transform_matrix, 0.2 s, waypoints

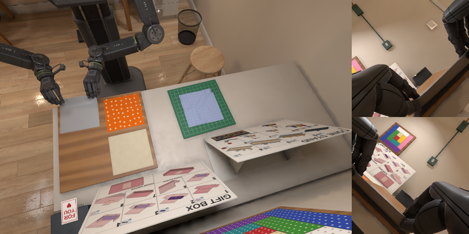R 445 -184 884, 70 19 -69, 66 18 73, 0, tips 13 31 105, 17 42 106, 3 43 107, -10 39 102, -23 40 92. L 445 -58 883, 70 -19 -69, -66 18 -73, 0, tips 13 -33 105, 19 -44 106, 2 -42 106, -11 -39 102, -24 -40 92. Base. Camera 944 160 1633, -37 16 -91, 26 96 6
right matrix: -0.262 0.664 0.700 0.445 0.965 0.180 0.190 -0.184 0.000 0.726 -0.688 0.884; gripper: 0.000; thumb: 0.013 0.031 0.105; index: 0.017 0.042 0.106; middle: 0.003 0.043 0.107; ring: -0.010 0.039 0.102; little: -0.023 0.040 0.092
left matrix: -0.259 -0.665 0.701 0.445 -0.966 0.177 -0.189 -0.058 0.002 -0.726 -0.688 0.883; gripper: 0.000; thumb: 0.013 -0.033 0.105; index: 0.019 -0.044 0.106; middle: 0.002 -0.042 0.106; ring: -0.011 -0.039 0.102; little: -0.024 -0.040 0.092
base: 0.000 0.000 0.000

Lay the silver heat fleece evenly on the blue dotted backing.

right matrix: -0.262 0.693 0.672 0.450 0.965 0.188 0.183 -0.184 0.000 0.696 -0.718 0.903; thumb: 0.014 0.049 0.098; index: 0.016 0.031 0.101; middle: 0.004 0.036 0.103; little: -0.023 0.041 0.092
left matrix: -0.259 -0.695 0.671 0.449 -0.966 0.187 -0.179 -0.058 -0.002 -0.694 -0.720 0.902; thumb: 0.014 -0.049 0.099; index: 0.017 -0.034 0.102; middle: 0.004 -0.037 0.103
